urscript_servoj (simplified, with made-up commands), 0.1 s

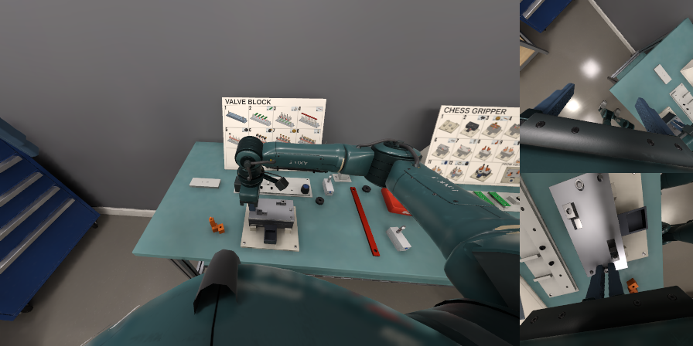R joints 71 23 -85 99 -107 91 2, 423 -47 937, 0 0 -100, -96 29 0, 8. L joints -3 119 17 111 -69 81 -133, 403 400 1210, 24 8 -97, 34 -94 0, 110. Torso joints 465. Base. Head -10 45. Camera 109 -14 1395, 70 -12 -71, -17 -98 0
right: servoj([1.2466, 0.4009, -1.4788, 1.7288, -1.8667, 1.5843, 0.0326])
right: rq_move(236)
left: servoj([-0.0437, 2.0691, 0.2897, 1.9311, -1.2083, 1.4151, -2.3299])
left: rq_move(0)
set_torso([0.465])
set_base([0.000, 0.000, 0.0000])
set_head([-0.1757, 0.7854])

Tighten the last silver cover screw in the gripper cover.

right: servoj([1.2088, 0.3943, -1.4347, 1.7318, -1.9044, 1.6182, 0.5505])
right: rq_move(254)
